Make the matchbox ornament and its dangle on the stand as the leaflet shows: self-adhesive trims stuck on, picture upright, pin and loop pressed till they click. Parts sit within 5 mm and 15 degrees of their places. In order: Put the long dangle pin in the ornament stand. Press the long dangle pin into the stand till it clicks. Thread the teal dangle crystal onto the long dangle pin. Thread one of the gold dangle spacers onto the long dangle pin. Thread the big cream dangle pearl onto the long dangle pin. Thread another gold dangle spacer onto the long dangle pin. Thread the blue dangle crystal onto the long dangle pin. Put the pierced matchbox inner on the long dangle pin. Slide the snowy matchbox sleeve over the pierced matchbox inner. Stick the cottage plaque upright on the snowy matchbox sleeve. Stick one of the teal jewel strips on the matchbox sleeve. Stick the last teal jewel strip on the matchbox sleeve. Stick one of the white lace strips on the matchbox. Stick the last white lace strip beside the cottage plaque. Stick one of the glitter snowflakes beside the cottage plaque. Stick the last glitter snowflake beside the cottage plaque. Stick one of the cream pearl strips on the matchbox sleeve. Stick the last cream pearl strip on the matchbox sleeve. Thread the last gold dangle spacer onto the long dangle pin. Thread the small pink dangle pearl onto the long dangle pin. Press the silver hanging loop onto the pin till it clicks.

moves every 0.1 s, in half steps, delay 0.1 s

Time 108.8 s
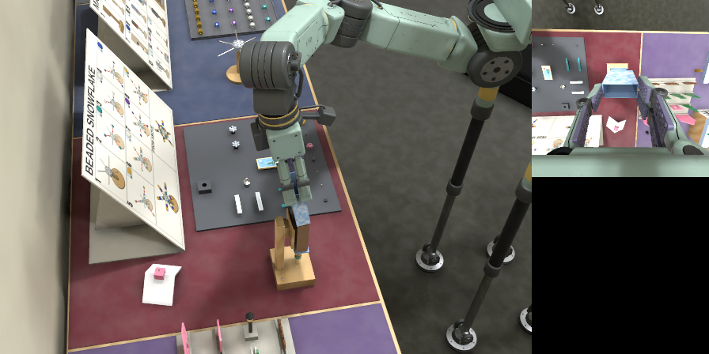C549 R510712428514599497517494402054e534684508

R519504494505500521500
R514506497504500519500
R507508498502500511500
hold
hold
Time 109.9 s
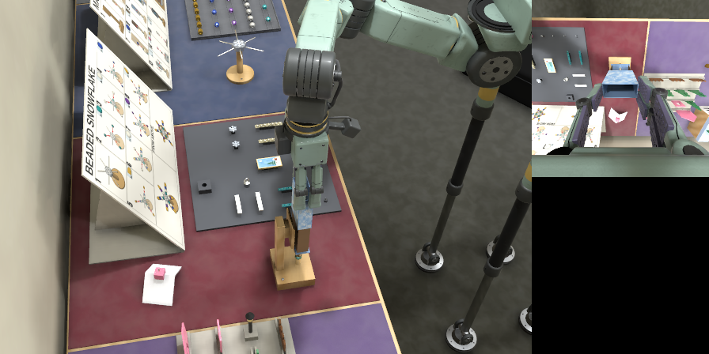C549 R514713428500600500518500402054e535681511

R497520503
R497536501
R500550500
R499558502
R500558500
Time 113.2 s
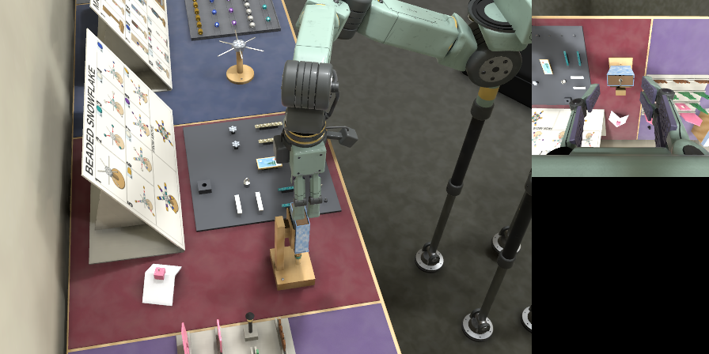C549 R515720429501600500517500401066e535683514

B457483500
B452481500
B454482500
B466486500
B481493500
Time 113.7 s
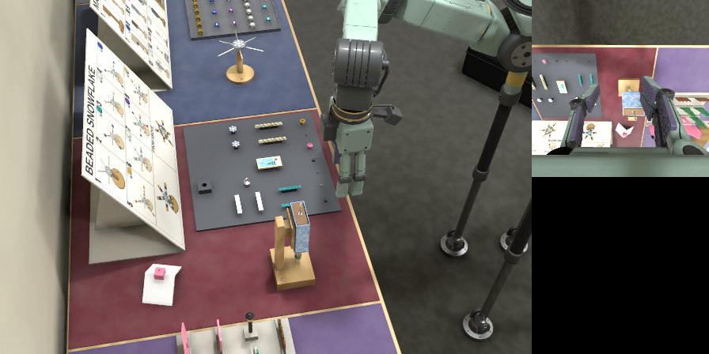C549 R536718442500600500517500401066e556683526

hold
hold
hold
hold
hold
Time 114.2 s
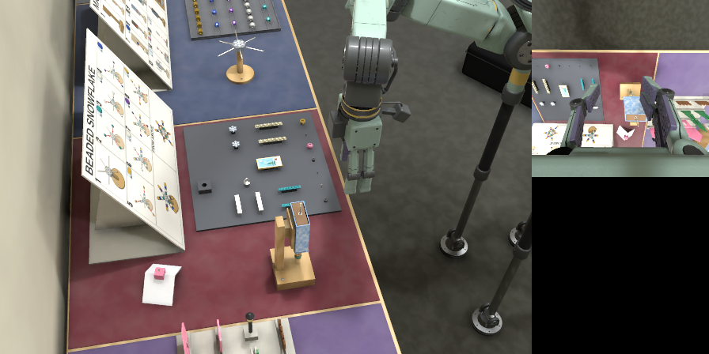C549 R536719442500600500517500401066e557683527

hold
R499502502500500500496
R495506507500506500500
R490512515500512500500
R481522527500522500500
R473532537500532500500
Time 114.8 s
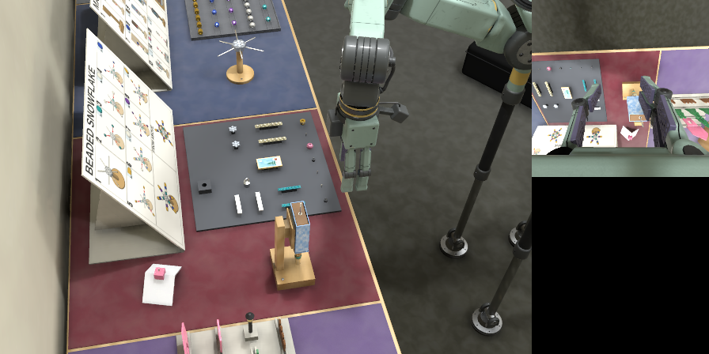C549 R535722446500600500509500400062e556684530

R471536543500536500500
R470538544500538500500
R468536544500538500500
R468536544500538500500
R470538546500538500500
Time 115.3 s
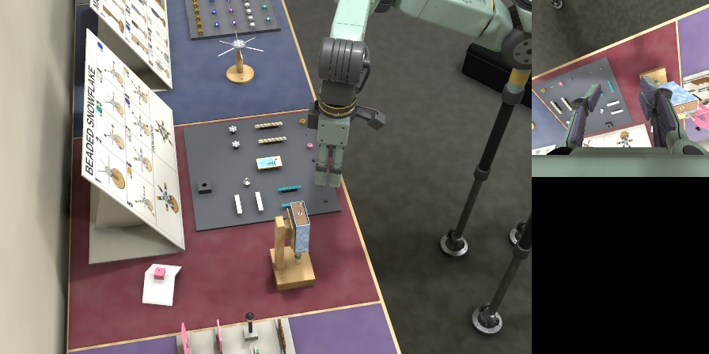C549 R526731457500600500475500403062e554687541

R470538544500536500500
R470536544500536500500
R470536544500536500500
R470538544500538500500
R469538542500536500500
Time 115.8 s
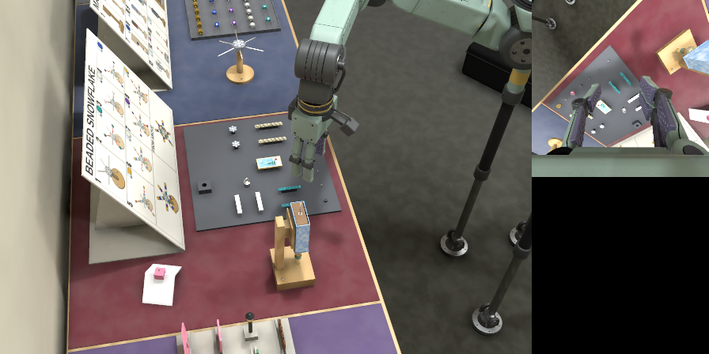C549 R520740467500600500447500415062e554689549

R468538544500538500500
R470536544500538500500
R470536544500536500500
R470538544500536500500
R468536544500536500500
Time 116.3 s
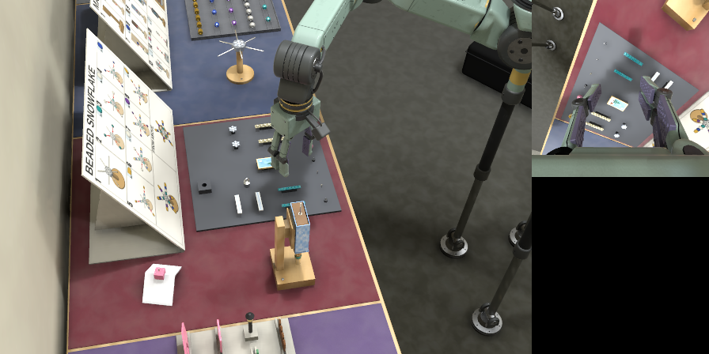C549 R511751480500600500420500441062e554694559

R470536544500536500500
R470536544499536502500
R470538544500538500500
R472536541500536500500
R472532539500532500500
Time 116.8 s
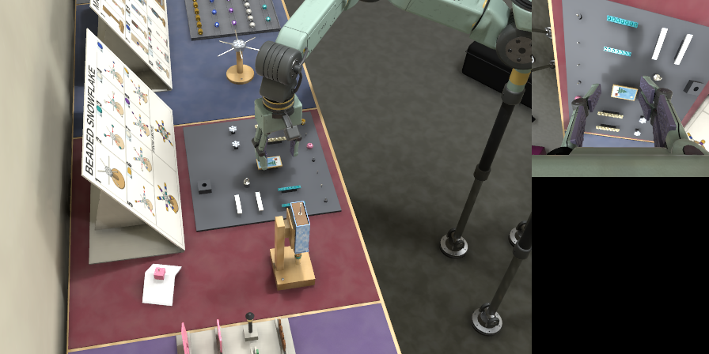C549 R503761491501600500405500470062e555698565

R480524531502524501500
R487516518499516502500
R495506507499508502500
R499502502
hold
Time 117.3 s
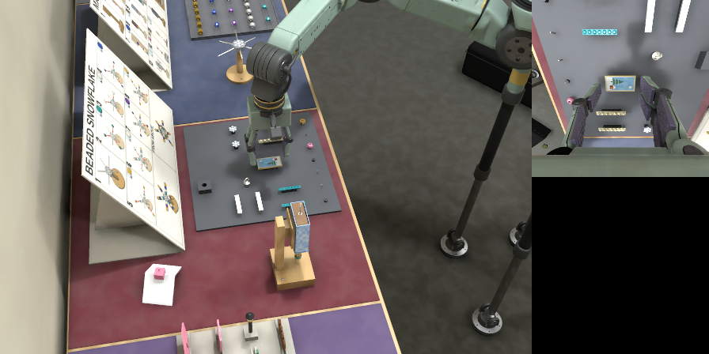C549 R500764496500600500401500483062e555699567

hold
R500500500
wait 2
R500506500
R500514500
R501522498
R501524498
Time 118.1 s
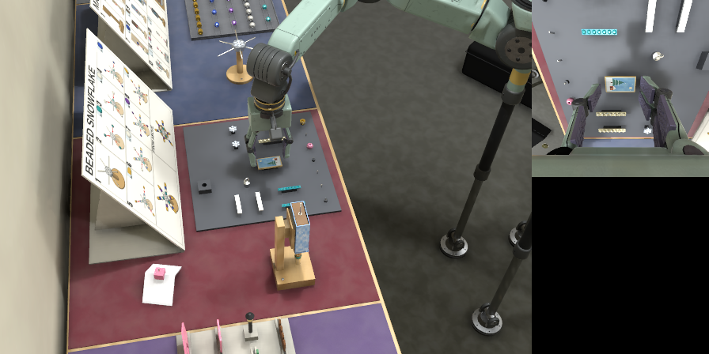C549 R500766496500600500401500483062e555700567

R500518500
R500508500
R500502500
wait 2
R500500500500500500488
hold
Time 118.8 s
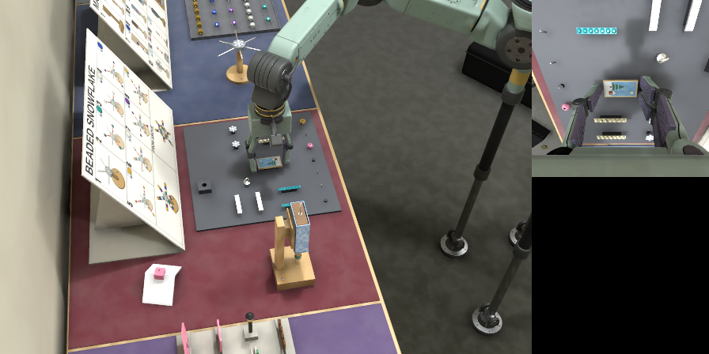C549 R500769495500600500401500483062e555702567

hold
hold
hold
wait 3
R500492500
R501482498
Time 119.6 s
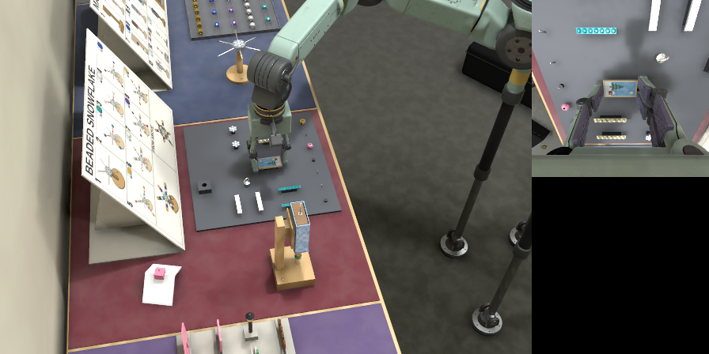C549 R500769495500600500401500483054e555701567

R509470488500500506500
R516464474498500516500
R528466459496498526500
R538470446494500534500
R543472437492500538500
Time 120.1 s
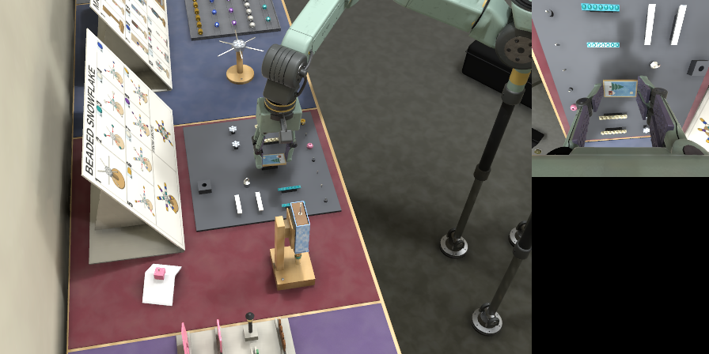C549 R504762489486599498403486483053e557694569

R543472437493500536500e504484500
R543474437493498536500e500492494
R543476437492498538500e494500483
R543474437493500540500e489504472
R541474436492500538500e487502461
